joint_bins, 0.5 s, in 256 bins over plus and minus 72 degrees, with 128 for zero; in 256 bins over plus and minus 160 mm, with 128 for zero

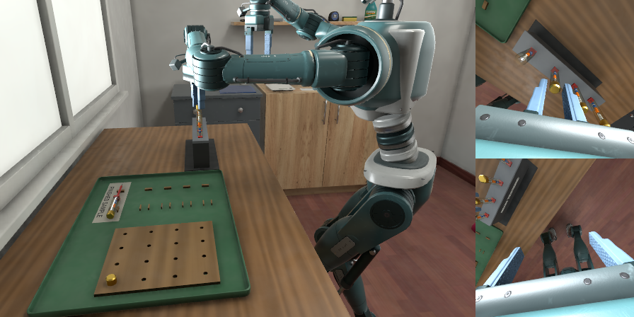R joints 103 10 -69 85 -78 114 -100, 417 -3 331, 0 0 -100, 0 -100 0, 110. L joints 88 37 -77 85 -92 102 -64, 522 198 185, 0 0 -100, 93 -37 0, 27. Torso joints 381. Base. Camera -187 1048 442, 51 -77 -38, -84 -55 0

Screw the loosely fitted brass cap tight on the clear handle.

128 128 128 128 128 128 128 255 128 128 128 129 128 128 230 62 128 128 128 128
